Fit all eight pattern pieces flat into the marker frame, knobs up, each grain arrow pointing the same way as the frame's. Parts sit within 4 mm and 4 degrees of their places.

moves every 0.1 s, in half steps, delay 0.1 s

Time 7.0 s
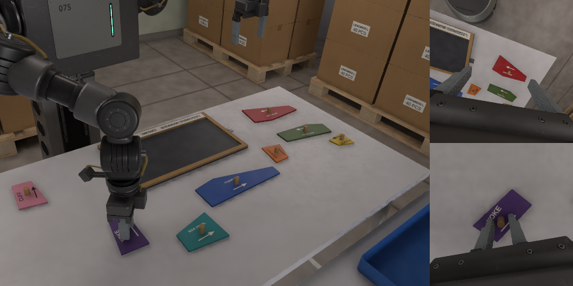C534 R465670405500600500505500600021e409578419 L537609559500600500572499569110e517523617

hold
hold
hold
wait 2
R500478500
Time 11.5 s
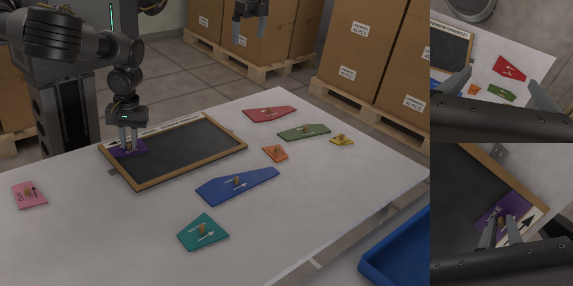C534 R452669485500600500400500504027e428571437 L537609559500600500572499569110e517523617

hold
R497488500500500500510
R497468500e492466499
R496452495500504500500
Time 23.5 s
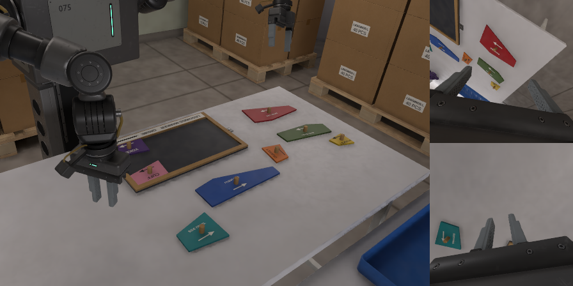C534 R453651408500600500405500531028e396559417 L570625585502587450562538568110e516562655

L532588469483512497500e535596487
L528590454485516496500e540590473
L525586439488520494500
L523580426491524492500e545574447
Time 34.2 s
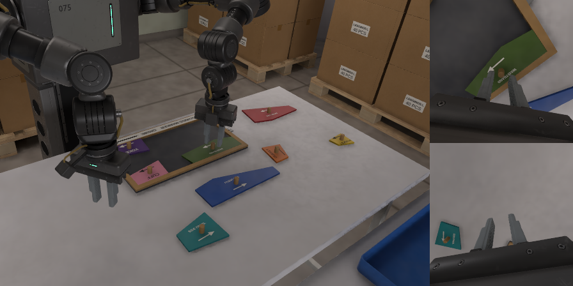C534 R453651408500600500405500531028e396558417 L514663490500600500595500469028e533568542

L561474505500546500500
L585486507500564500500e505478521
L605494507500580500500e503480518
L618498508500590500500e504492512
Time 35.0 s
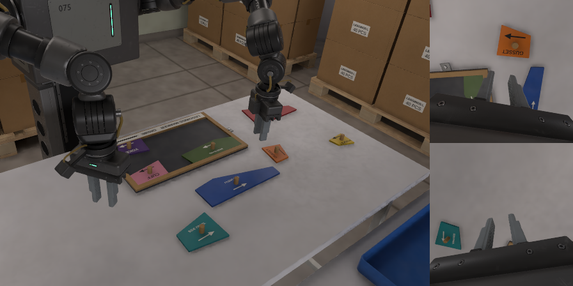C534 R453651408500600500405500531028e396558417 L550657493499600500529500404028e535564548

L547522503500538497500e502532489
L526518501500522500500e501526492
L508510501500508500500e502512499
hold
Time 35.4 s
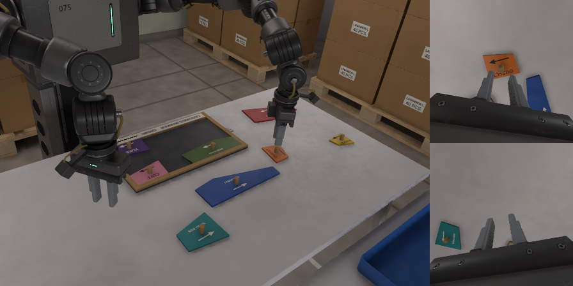C534 R453651408500600500405500531028e396558417 L562661494499600500497500400028e535571546

hold
hold
L499514498
L500530500
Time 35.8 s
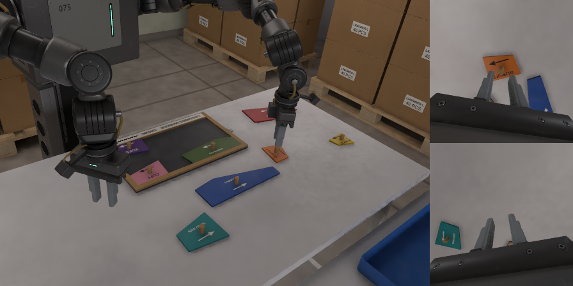C534 R453651408500600500405500531028e396558417 L562662494500600500497500400028e535571546

L500536500
L501532502
L500522500
L500514500
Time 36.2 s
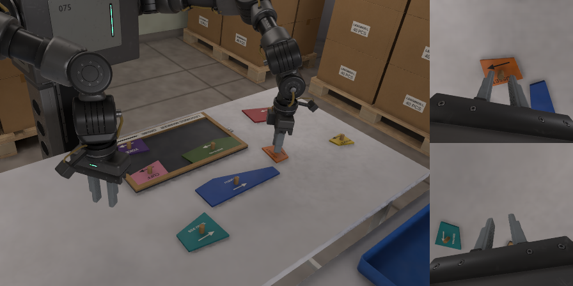C534 R454651408500600500405500531028e396558417 L562668494500600500497500400028e536575545

hold
hold
L500500500500500500472
hold
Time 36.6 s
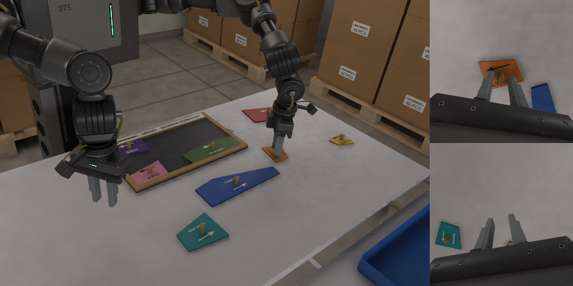C534 R453651408500600500405500531028e396558417 L562670493500600500497500400028e536576545

hold
hold
hold
hold
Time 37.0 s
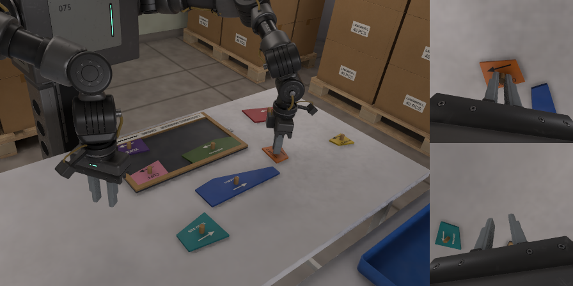C534 R453651408500600500405500531028e396558417 L562670493500600500497500400012e536576545

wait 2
L498478501
L498456501
L489442498499492498500
L472446493500482500500
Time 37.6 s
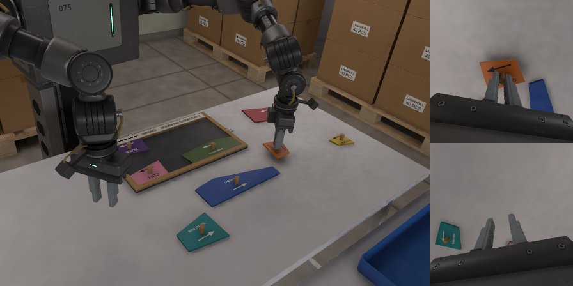C534 R454651408500600500405500531028e396558417 L562664494500600500498500400012e536573546

L451460484500468500500
L426478477501452502500
L403492469501436502500e493498488
L387498464501426502500e485492476
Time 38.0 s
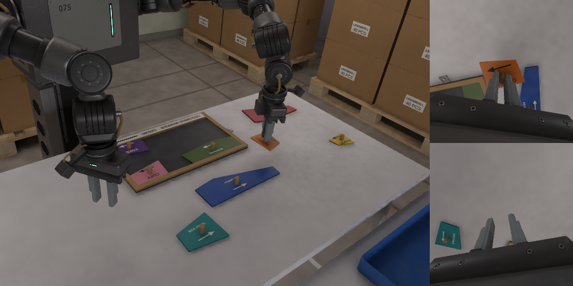C534 R453651408500600500405500531028e396558417 L549657490500600500526500403012e535569547

L378500463500420500500e478486467
L374498464500416500500e473488460
L373498462501416502500e467492452
L376500462500418503500e461498444
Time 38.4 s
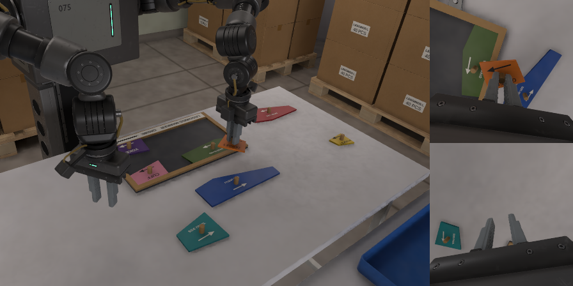C534 R453651408500600500405500531028e396558417 L520657481501600500580499440012e529566537

L378502463500418503500e455494442
L382502465501420502500e449494441
L395508468500428500500e451506444
L411516473500440500500e460518452
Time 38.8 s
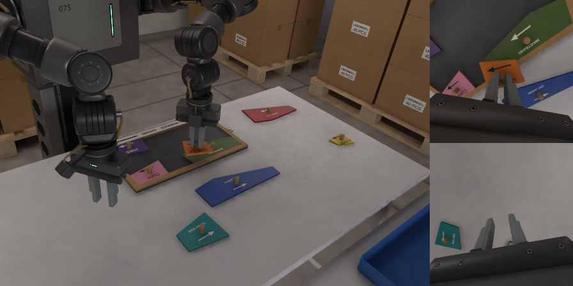C534 R453651408500600500405500531028e396558417 L499657474500600500599500486012e522566528

L440520482498460501500
L465520489498476501500
L485526496498488501500
L496530498
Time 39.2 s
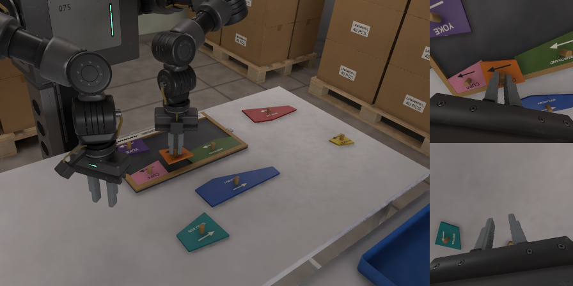C534 R453651408500600500405500531028e396558417 L487662471500600500599500513012e515570520

L500524500
L500512500500500500500
hold
hold
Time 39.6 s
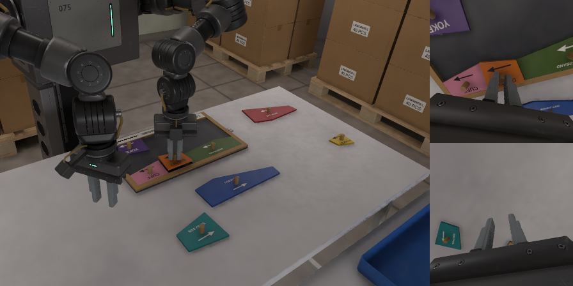C534 R453651408500600500405500531028e396558417 L487666470500600499599500514012e515573519

L503502500500500497500
L504502499501500494500
L503502498501500492500
L502500499501500492500
L500504500
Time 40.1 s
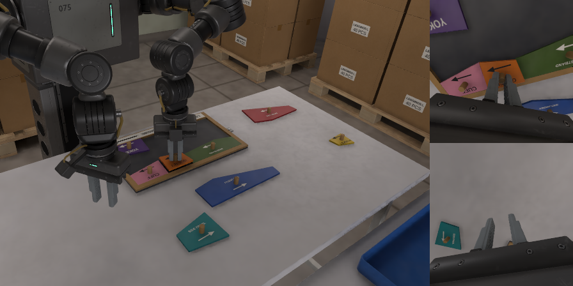C534 R453651408500600500405500531028e396558417 L487666470504600500599496514012e513573517

L498508501
L497508500
hold
L497500500
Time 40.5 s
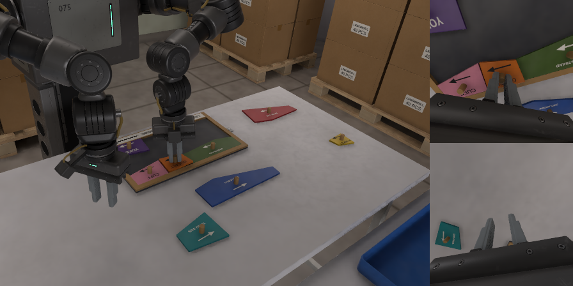C534 R453651408500600500405500531028e396558417 L487667470506600500599494514012e512574517

L498502501500500503500
L500504500499500506500
L503506498500500507500
L503506498500500507500
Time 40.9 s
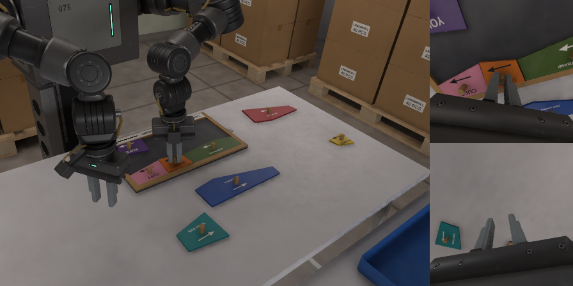C534 R453651408501600500405500531028e396558417 L487668470504600500599496514012e513575517

L503504498499500506500
hold
hold
hold
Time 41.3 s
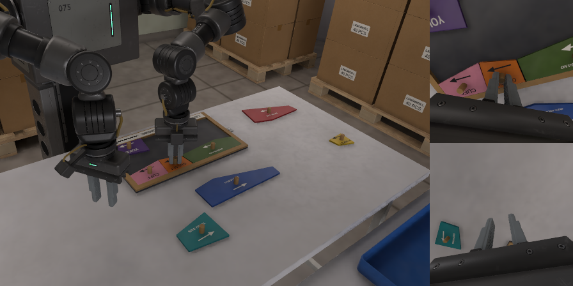C534 R453651408501600500405501531028e396558417 L487668470500600500599500514012e515576518

L502502499500500500514
L502502499500500500507
hold
hold
L501490502500500500510
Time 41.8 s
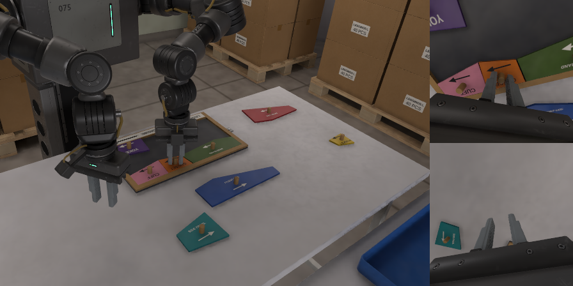C534 R453651408500600500405500531028e396558417 L488669469500600500599500514019e514576518

L500468503
L504452499
L514452495
L532460489
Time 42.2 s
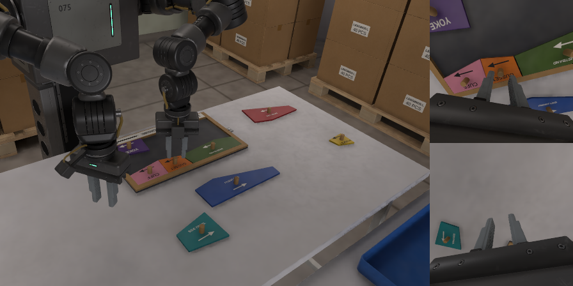C534 R453651408500600500405500531028e396558417 L488662469500600500599500514028e515572519

L553474481
L574486473e500488503
L591496465500502500500e495496496
L602500463e489504488
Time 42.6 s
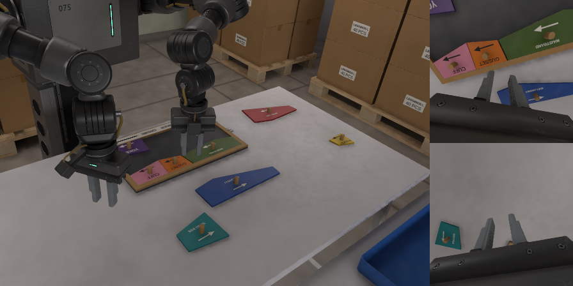C534 R453651408500600500405500531028e396558417 L501657465500600500599500514028e515568521

L603500461e480510480
L596504465
L582514470
L562520477
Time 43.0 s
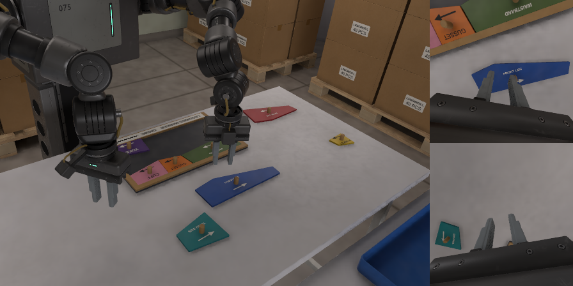C534 R453651408500600500405500531028e396558417 L522658457499600500599501513028e511570517

L541522482
L520518490
L508508497
hold
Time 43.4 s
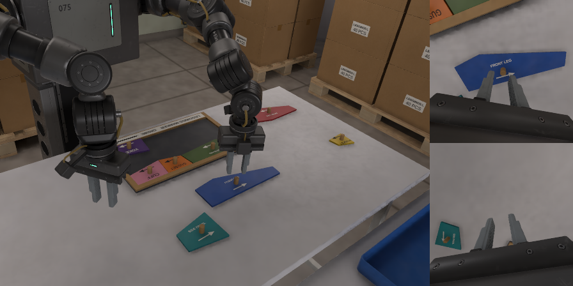C534 R453651408500600500405500531028e396558417 L529661454499600500599500513028e505577511

hold
hold
L500516500
L500532500
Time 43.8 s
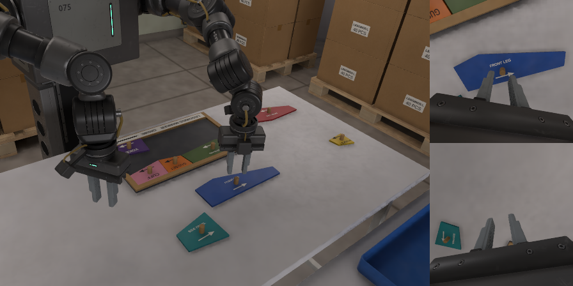C534 R453651408500600500405500531028e396558417 L529661454500600500599500513028e505578511

L500538500
L501532502
L500524500
L500514500
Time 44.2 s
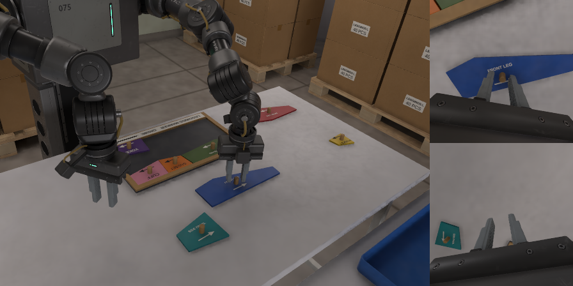C534 R453651408500600500405500531028e396558417 L529669454500600500599500513028e505582510

hold
hold
L500500500500500500472
hold
hold
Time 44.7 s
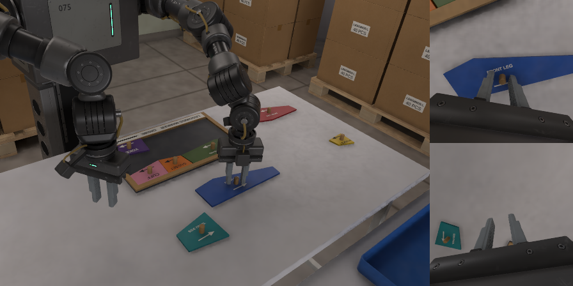C534 R453651408500600500405500531028e396558417 L530670454500600500599500513023e505584510

hold
hold
hold
L500478500
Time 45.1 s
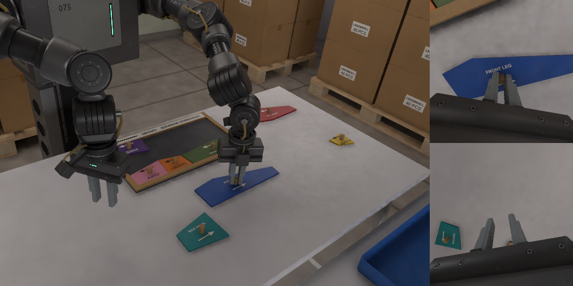C534 R453651408500600500405500531028e396558417 L529670454500600500599500513012e505584510

L498456501500502500500
L495444506500510500500
L491446514500520500500
L485460526500538500500
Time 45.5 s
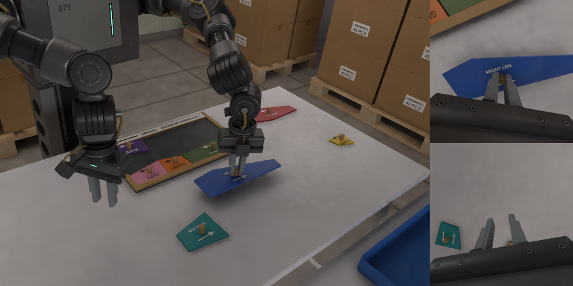C534 R453651408500600500405500531028e396558417 L529662455500600500600500508012e506578511

L477476539500558500500e543444545
L468490551501576502500e543444552
L462496560501590502500e538446552
L459498562500596500500
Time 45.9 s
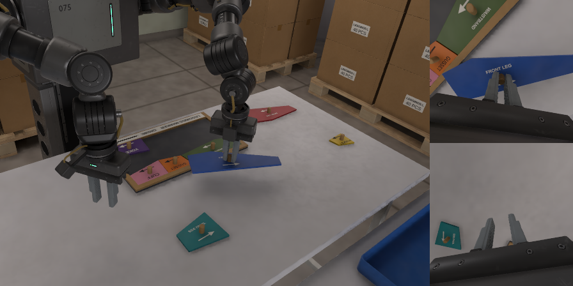C534 R454651408500600500405500531028e396558417 L523657463500600500593500462012e514567520

L459498565500596500500
L459498565501596502500e528476541
L460500564501598502500
L459500562501598502500
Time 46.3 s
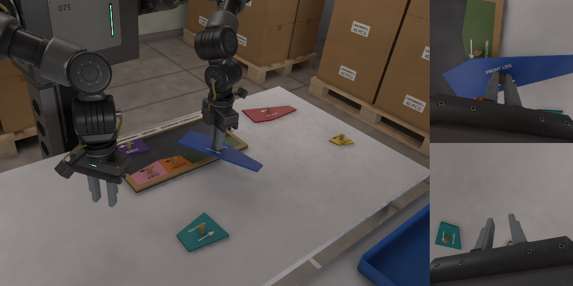C534 R453651408500600500405500531028e396558417 L515657477500600500545500411012e521558530

L459500562502598499500
L459500562502596499500e514484529
L457498564501598502500e518490531
L460498564501596502500e512486526
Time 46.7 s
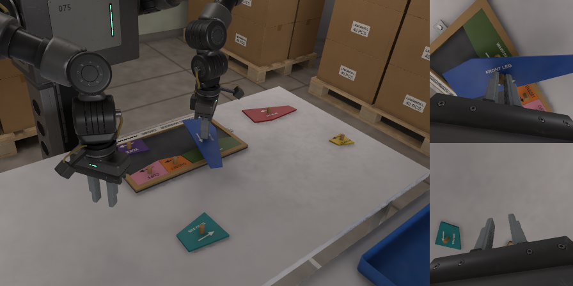C534 R453651408500600500405500531028e396558417 L506657490501600500475500403012e524554537

L462500563500596500500e507482522
L459500562500598500500e500480517
L459500560503594500500e499482513
L465506553503584500500e500492507
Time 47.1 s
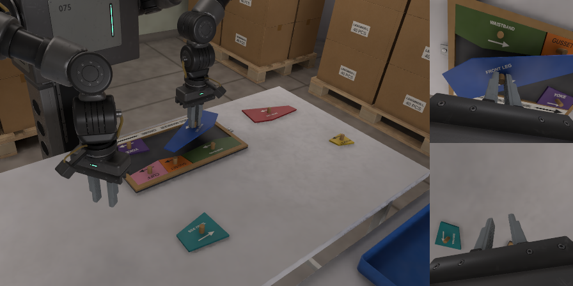C534 R453651408500600500405500531028e396558417 L497657503500600500418500443012e526550542

L472516546501570502500e504506502
L479522533501548502500e504512495
L489522518500528500500
L493526508500514500500e510530493
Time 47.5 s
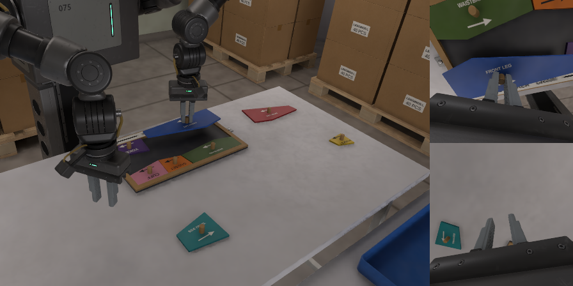C534 R454651408500600500405500531028e396558417 L492661512500600500401500487012e527551542

L497530502e518546497
L500524500e516538498
L502512499
hold
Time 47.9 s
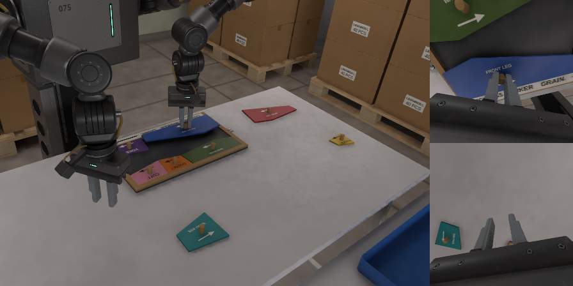C534 R454651408500600500405500531028e396558417 L492666512500600500401500489012e529558541

L498500501
hold
hold
L502500499500500497500
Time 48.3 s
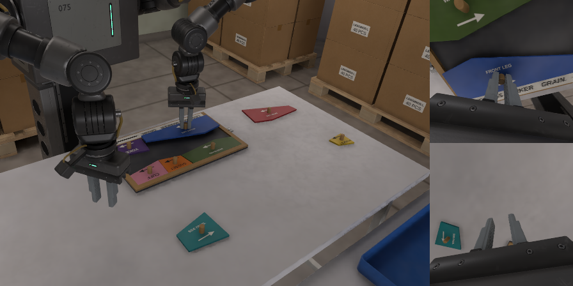C534 R453651408500600500405500531028e396558417 L492666512500600500401500489012e529558541

L502502499499500496500
L500504500
L498508501
L497506500
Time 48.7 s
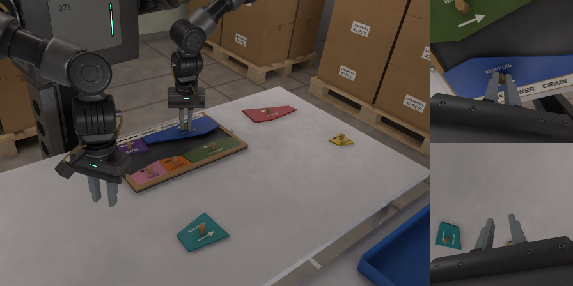C534 R453651408500600500405500531028e396558417 L492667512502600500401502489012e528558540

L494502499
L494500499
L497502500
L500504503501500502500
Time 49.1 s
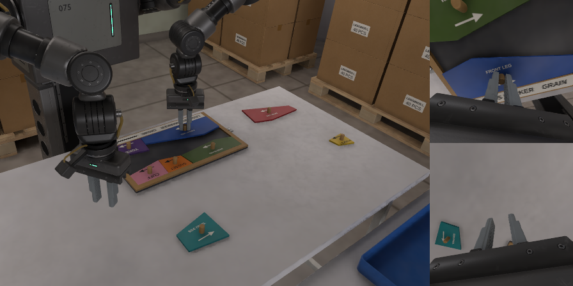C534 R453651408500600500405500531028e396558417 L491667512502600500401502488012e528559539

L499506506500500503500
L499506506500500503500
L501504504
L501502502
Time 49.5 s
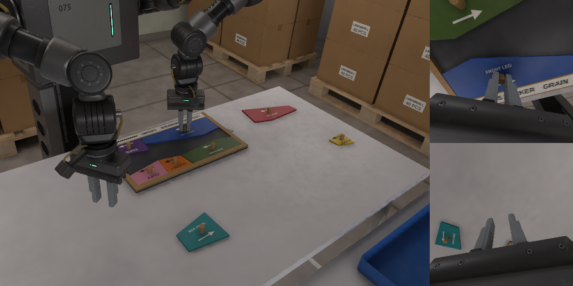C534 R453651408500600500405500531028e396558417 L491669513500600500401500488012e529560540

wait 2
L501502502500502500514
L501502502500502500506
hold
L500502500
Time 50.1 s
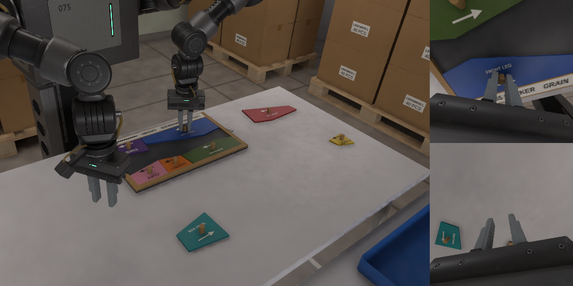C534 R453651408500600500405500531028e396558417 L491669513500600500401500489022e530561541

hold
hold
L500488500500500500510
L500466500
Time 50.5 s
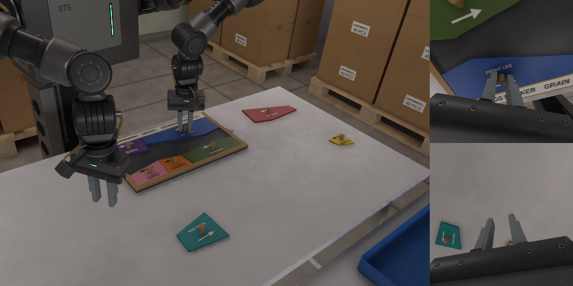C534 R453651408500600500405500531028e396558417 L491669513500600500401500489018e530561540

L505452504500498500500
L514452509500494500500
L535460521500488500500
L560472535500482500500e524474574
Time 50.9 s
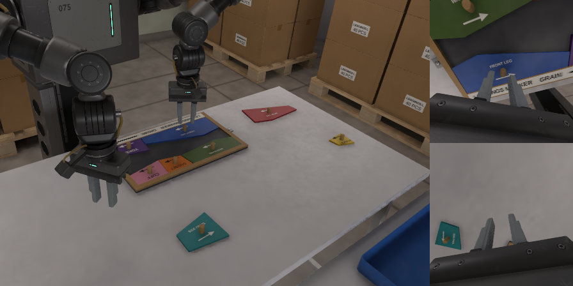C534 R453651408500600500405500531028e396558417 L492661514500600500401500487028e530554545

L584486547501474502500e542504598
L603494559501468502500e552524621
L614500568500466500500e550542632
L619500571500464497500e540546632
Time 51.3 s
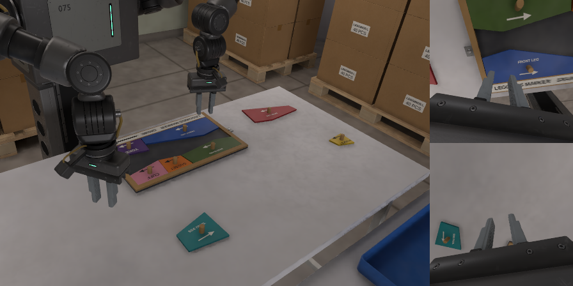C534 R453651408501600500405500531028e396558417 L509657523499600500405499470028e538554565

L618500570502462499500e523534619
L619500567500462500500e509520607
L617500565499464498500
L619498567500464497500
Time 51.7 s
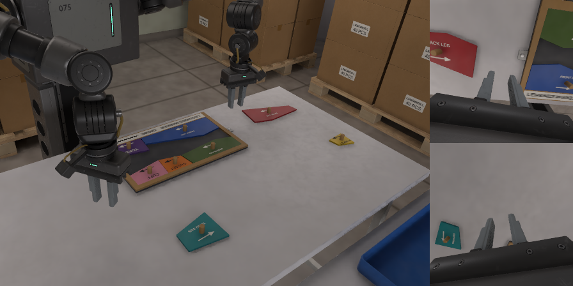C534 R454651408500600500405500531028e396558417 L534657538499600500416499445028e544561591

L611504563502466499500
L595512555502470499500
L571520540500478497500
L549522526500486497500
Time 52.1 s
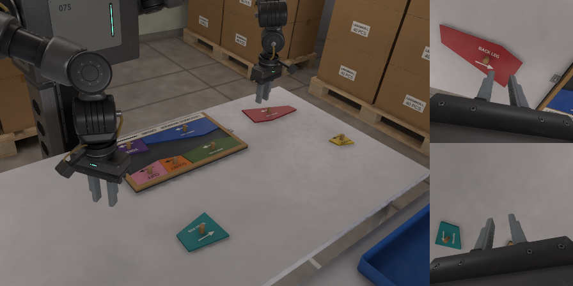C534 R454651408500600500405500531028e396558417 L556658551499600500432499427028e544566605

L527516513500494497500
hold
hold
hold
